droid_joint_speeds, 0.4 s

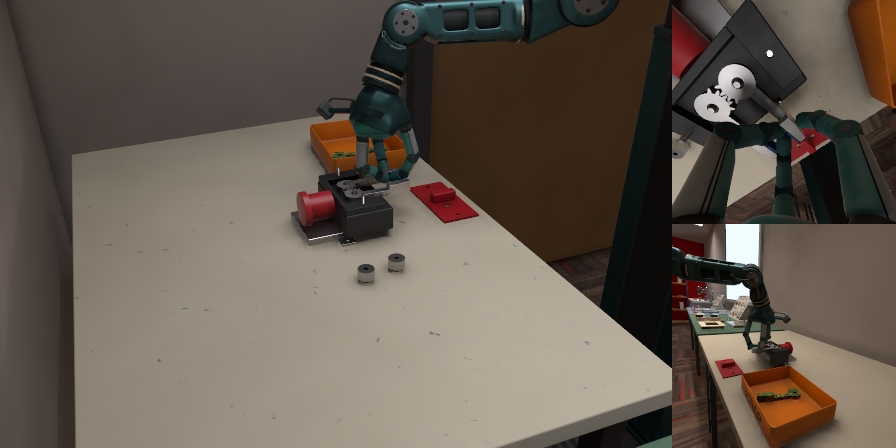R joints 16 8 81 21 -65 136, 437 -82 64, -15 -7 -99, -91 -39 17, 12, tips 0 -8 145, 22 12 152, -9 5 148. Torso joints 844. Base. Camera 782 850 535, -23 -84 -49, -96 28 -3

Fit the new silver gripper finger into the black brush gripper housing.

[0.01, -0.03, 0.18, 0.02, -0.13, 0.00, 0.90, 0.000, 0.000, 0.000, 0.000, 0.000, 0.000, 0.000, 0.000, 0.000, 0.000, 0.000, 0.000, 0.000]
